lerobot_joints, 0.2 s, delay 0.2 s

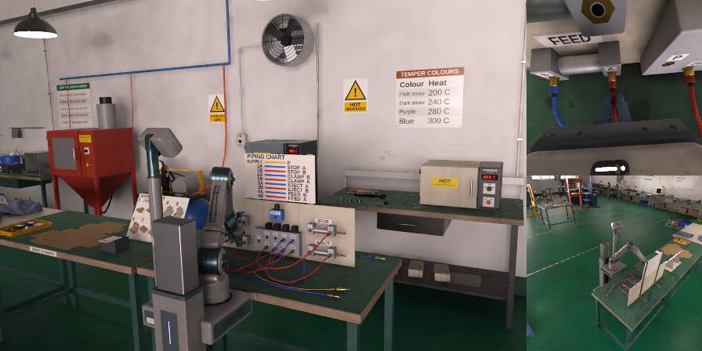R joints -19 31 10 108 -53 23 72, 605 218 885, 50 0 -87, 0 -100 0, 9. Torso joints 456. Base. Camera -1316 -1062 1625, 85 50 -16, 50 -87 -3
{"j1.pos": -18.8, "j2.pos": 30.7, "j3.pos": 10.0, "j4.pos": 107.9, "j5.pos": -52.7, "j6.pos": 22.6, "j7.pos": 72.3, "grip.pos": 8, "t1.pos": 455.6, "forward.pos": 0.0, "left.pos": 0.0, "turn_left.pos": 0.0}

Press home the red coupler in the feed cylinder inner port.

{"j1.pos": -18.7, "j2.pos": 31.2, "j3.pos": 9.9, "j4.pos": 107.3, "j5.pos": -52.7, "j6.pos": 22.5, "j7.pos": 72.1, "grip.pos": 8, "t1.pos": 455.6, "forward.pos": 0.0, "left.pos": 0.0, "turn_left.pos": 0.0}
